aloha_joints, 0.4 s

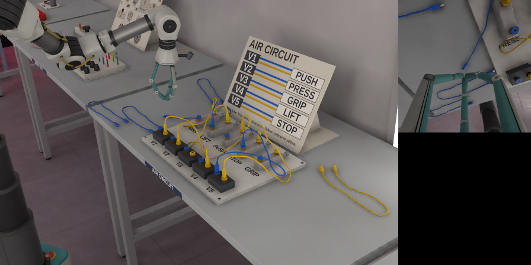R joints 47 -12 52 87 -39 -113 129, 492 -410 81, 0 14 -99, -100 -1 0, 1, tips 0 -9 197, 6 3 196, -5 3 196. Torso joints 519. Base. Camera -1042 -1351 902, 78 41 -48, 43 -90 -7
[0.814, -0.216, 0.908, 1.519, -0.673, -1.975, 2.250, 0.01, 0.000, -0.009, 0.197, 0.006, 0.003, 0.196, -0.005, 0.003, 0.196, 0.519, 0.000, 0.000, 0.000]

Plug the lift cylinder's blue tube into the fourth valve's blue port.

[0.764, -0.215, 0.953, 1.441, -0.630, -1.855, 2.298, 0.10, 0.000, -0.014, 0.199, 0.013, 0.007, 0.199, -0.013, 0.008, 0.200, 0.519, 0.000, 0.000, 0.000]
